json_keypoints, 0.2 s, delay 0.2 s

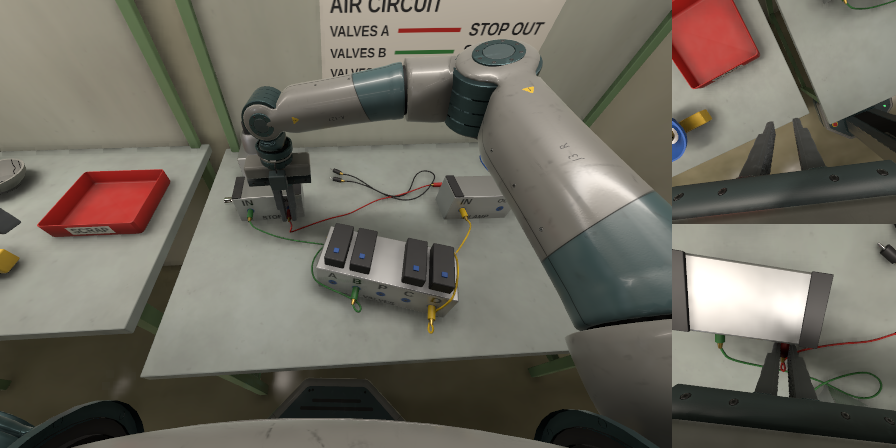R 545 127 846, -1 0 -100, 11 -99 0, 12. L 344 477 1058, 0 0 -100, -24 -97 0, 29. Base. Camera 130 4 1320, 63 1 -77, 2 -100 0
{"right": {"points": [546.3, 127.8, 966.2, 543.0, 143.3, 846.1, 546.6, 111.2, 846.2]}, "left": {"points": [344.1, 477.3, 1177.9, 338.0, 453.0, 1058.0, 349.8, 501.1, 1057.9]}, "base": [0.0, 0.0, 0.000]}

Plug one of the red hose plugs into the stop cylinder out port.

{"right": {"points": [550.2, 128.6, 966.1, 548.3, 138.3, 846.1, 550.6, 118.4, 846.1]}, "left": {"points": [344.8, 478.0, 1177.3, 338.6, 453.7, 1057.4, 350.4, 501.7, 1057.3]}, "base": [0.1, 0.1, 0.000]}
